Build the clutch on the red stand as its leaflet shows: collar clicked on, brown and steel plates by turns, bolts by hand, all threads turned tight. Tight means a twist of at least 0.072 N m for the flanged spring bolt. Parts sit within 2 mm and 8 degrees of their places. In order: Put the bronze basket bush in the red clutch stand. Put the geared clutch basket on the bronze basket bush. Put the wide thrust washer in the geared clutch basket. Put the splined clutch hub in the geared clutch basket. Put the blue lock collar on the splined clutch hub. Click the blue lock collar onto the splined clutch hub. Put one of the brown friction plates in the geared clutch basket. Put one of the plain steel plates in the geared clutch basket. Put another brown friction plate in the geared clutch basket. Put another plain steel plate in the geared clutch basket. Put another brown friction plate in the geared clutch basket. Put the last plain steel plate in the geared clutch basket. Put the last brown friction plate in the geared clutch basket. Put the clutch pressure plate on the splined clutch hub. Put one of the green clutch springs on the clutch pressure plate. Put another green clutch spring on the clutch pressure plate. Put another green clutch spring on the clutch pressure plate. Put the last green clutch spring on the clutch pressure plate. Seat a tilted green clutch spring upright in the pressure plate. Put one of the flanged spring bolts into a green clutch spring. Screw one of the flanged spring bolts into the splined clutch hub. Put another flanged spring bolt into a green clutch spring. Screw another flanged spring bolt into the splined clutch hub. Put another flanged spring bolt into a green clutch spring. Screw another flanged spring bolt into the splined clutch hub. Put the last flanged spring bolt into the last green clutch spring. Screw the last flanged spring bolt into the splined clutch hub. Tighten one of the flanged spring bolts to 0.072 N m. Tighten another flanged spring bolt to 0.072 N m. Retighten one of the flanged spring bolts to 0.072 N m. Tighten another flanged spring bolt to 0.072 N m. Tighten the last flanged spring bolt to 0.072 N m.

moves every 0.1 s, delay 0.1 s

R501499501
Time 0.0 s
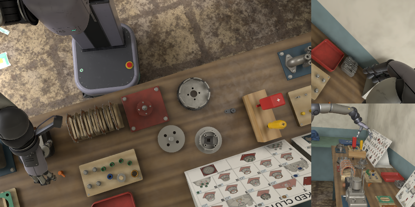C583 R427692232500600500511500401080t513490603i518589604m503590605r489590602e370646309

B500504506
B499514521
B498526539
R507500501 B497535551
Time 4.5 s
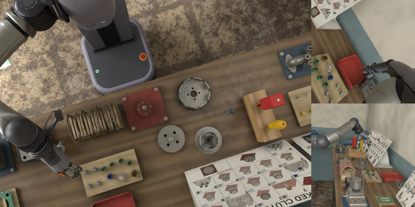C583 R434710233500600500556500417080t513489603i520589604m505590605r491534555e364697290

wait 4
R502499501
R502498502
hold
hold
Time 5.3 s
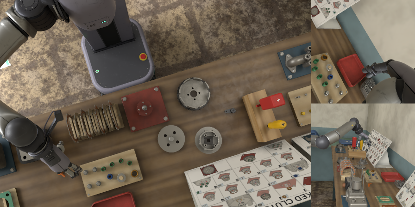C583 R434710233500600500555500417080t513489603i520589604m505590605r491534555e364697290

hold
R501500501
R501505500e500506500
R501512500e500513500
R500519501e500520500
R501520501e500522500
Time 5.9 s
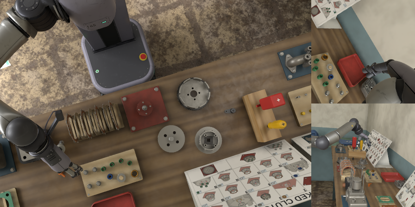C583 R434712234500600500555500417080t513489603i520589604m505590605r491534555e364698290

R501516501e500517500
hold
R501502501
hold
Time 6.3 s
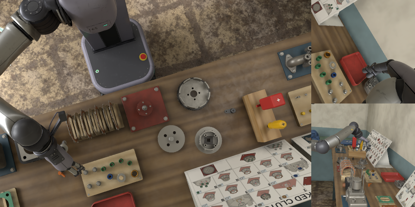C583 R434718233500600500555500417080t513489603i520589604m505590605r491534555e364704290

hold
R515513494500497500500t500507501i500490501m500493500
R529527487500493500500t500512501i500485501m500488500
R540538482500489500500t500512501m500488500
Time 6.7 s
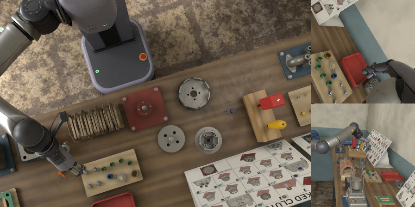C583 R436720233500600500557500418079t513493604i520583605m505586605r491534555e364705290

R543540481500488500500t500512500i500489500m500488500
R543541481499488500500t500512500i500489500m500488500e530517481
R543540482499489500500t500512500i500495500m500488500
R543541481499489500500t500506500i500495500m500495500
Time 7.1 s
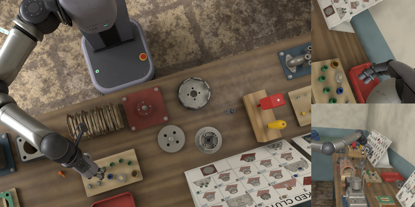C583 R451734226500600500568500427049t513508605i520568606m505571605r491534555e374708284

R543540481499489500500t500504500m500496500
R543540481499489500500t500504500i500496500
R543540482499488500500t501517497i500490499m500491498r500501498e545519488
R543540482499488500500t500504499i500497499m500497499r500501500
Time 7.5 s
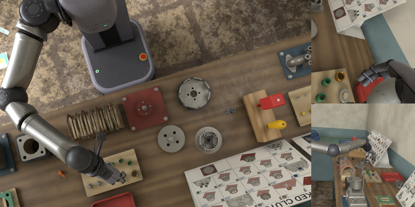C583 R466748219500600500577501436038t513514605i520564605m505565605r491534555e387714278

R541538483499489499500t500497500i500502500m500501500r500500501
R529527488m500504501
R515513494499496500500
R504503499499499500500
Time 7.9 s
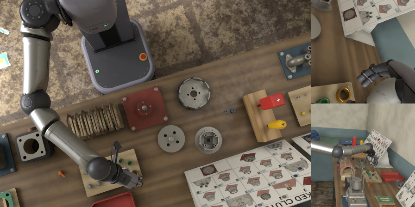C583 R478760214500600500584500446036t513515604i520564605m505564605r491534556e403719276

hold
hold
hold
R500512500
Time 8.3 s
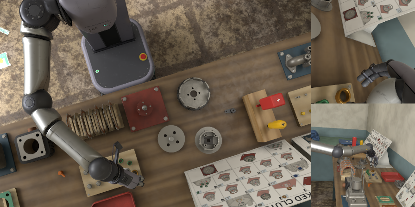C583 R479760214500600500584500446038t513514604i520565605m505565605r491534556e404720276

R500524500
R501529500
R501524501
R501514501
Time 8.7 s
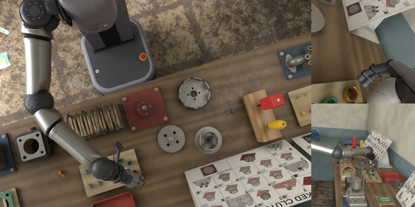C583 R479768213500600500584500446038t513514604i520565605m505565605r491534556e405722276

hold
hold
Rt500504500i500496500m500496500
Rt500505500i500495500m500495500
Rt500505500i500495500m500495500
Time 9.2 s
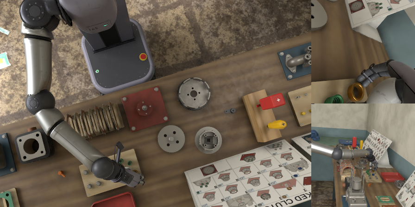C583 R479770213500600499584500446037t513514604i520564605m505564605r491534556e405724277

Rt500504500i500495500m500495500
Rt500504500i500495500m500495500
Rt500504500i500495500m500495500
Rt500504500i500495500m500495500
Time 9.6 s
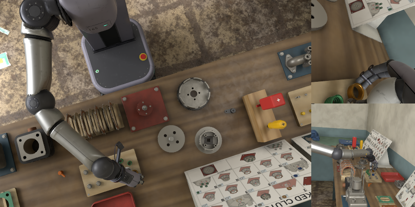C583 R479770213500600500584500446025t513520604i520558605m505558605r491534556e405724277

Rt499500500i500499500m500499500
Rt500506499i500498499m500498499r500500499
Rt501512497i499496498m500496498r500500497
Rt501516496i499494498m500493497
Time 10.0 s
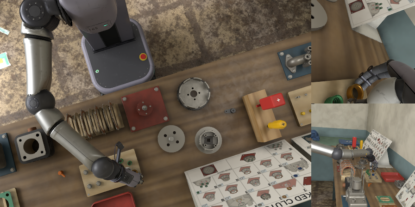C583 R479770213500600500584500446024t513520605i520555606m505556606r491534556e405724277

Rt501514496
Rt501514496i499493498m499492497r500500498
Rr500500498
Rr500500498
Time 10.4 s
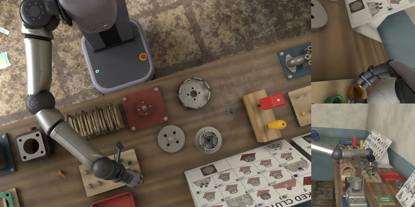C583 R479770213500600500584500446021t513522604i520555605m506556605r491534553e405724277

Rr500500498
hold
R501490506r500501498e497500499
R503474514500499500500e490493499
R505463528e481487499
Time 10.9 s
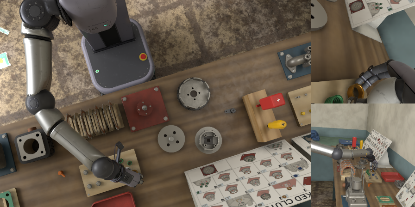C583 R479770214500600500584500446021t513522604i519555605m505556605r491534550e405724277

R507462544500498500500r500501498e473485501
R509470558e471490503
R511481566501497500500e474494504
R512489569501497500500e480499504
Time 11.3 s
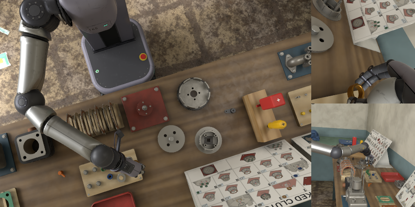C583 R481758226500600499585499448021t513522604i519555605m505556605r491535548e397720277

R512495571501497500500
R512498571501497500500
R512499571501497501500e496500501
R512498571501497501500e500502500
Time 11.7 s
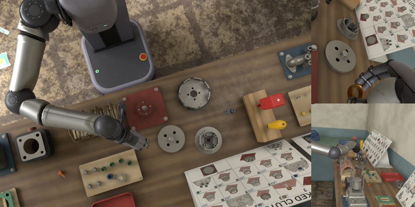C583 R484756250501600499587499450021t513522604i519555605m505556605r491535547e391719278

R512497571500497500500e507503499
R510496558500497500500
R506498535
R503499515
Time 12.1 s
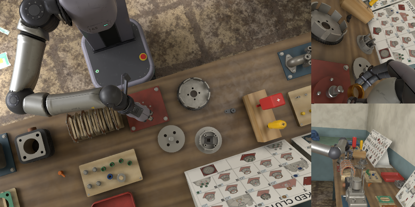C583 R487755273500600499588499453021t513522604i519555605m505556605r491535547e392719277

hold
hold
hold
R501508500
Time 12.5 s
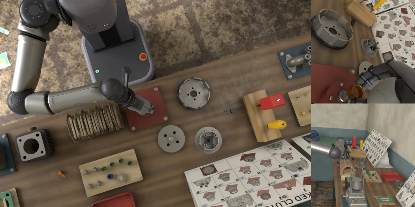C583 R488755277500600500589500454021t513522604i519555605m505556605r491535547e393719277

R501516500
R501521499
R501520499
R501516500t500513496r500501499
